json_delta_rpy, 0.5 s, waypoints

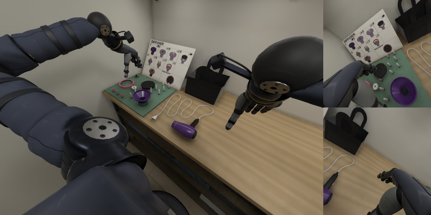R 434 76 235, 0 0 -100, 100 0 0, 96, tips 15 -12 123, 21 106 124, 4 106 125, -13 107 122, -28 104 102. L 343 563 241, 0 0 -100, -92 -39 0, 96, tips 15 12 123, 21 -106 124, 4 -106 125, -13 -107 122, -28 -104 102. Base. Head 49 44. Camera 103 62 495, 47 54 -70, 76 -65 0

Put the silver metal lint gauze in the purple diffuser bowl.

{"right": {"position": {"x": 0.1, "y": -0.2, "z": 0.1}}, "left": {"position": {"x": 15.8, "y": 86.3, "z": -9.3}, "rotation": {"roll": 0.2, "pitch": -0.2, "yaw": 11.9}}}
